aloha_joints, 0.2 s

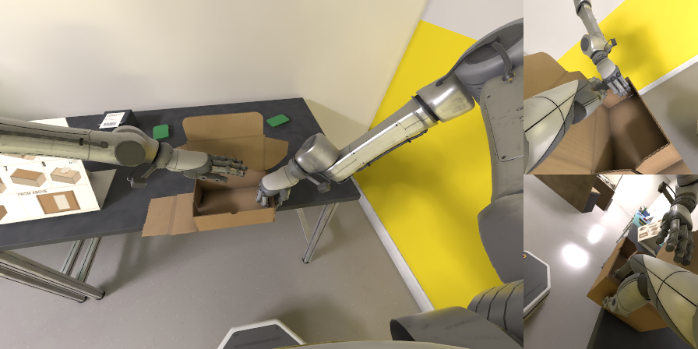R joints 93 56 -131 115 5 9 62, 489 -100 894, 0 6 -100, -2 100 6, 4, tips 17 40 134, 25 60 136, 6 60 134, -11 60 132. L joints 90 63 -103 123 113 -16 -31, 531 80 972, 1 -20 -98, -8 98 -20, 39, tips 30 -105 101, 29 -155 104, 5 -165 110, -19 -156 105. Torso joints 755. Base. Camera 133 -12 1452, 66 -10 -75, -15 -99 0
[1.576, 1.101, -1.804, 2.148, 1.973, -0.272, -0.543, 0.38, 0.030, -0.105, 0.101, 0.029, -0.155, 0.104, 0.005, -0.165, 0.110, -0.019, -0.156, 0.105, 1.618, 0.975, -2.290, 2.010, 0.088, 0.152, 1.079, 0.04, 0.017, 0.040, 0.134, 0.025, 0.060, 0.136, 0.006, 0.060, 0.134, -0.011, 0.060, 0.132, 0.755, 0.000, 0.000, 0.000]

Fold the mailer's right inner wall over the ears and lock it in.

[1.430, 1.024, -1.699, 2.075, 1.988, -0.213, -0.623, 0.38, 0.030, -0.104, 0.102, 0.029, -0.155, 0.104, 0.005, -0.165, 0.110, -0.019, -0.156, 0.106, 1.618, 0.976, -2.290, 2.011, 0.088, 0.152, 1.079, 0.00, 0.010, 0.061, 0.125, 0.022, 0.046, 0.130, 0.006, 0.057, 0.133, -0.011, 0.057, 0.131, 0.755, 0.000, 0.000, 0.000]
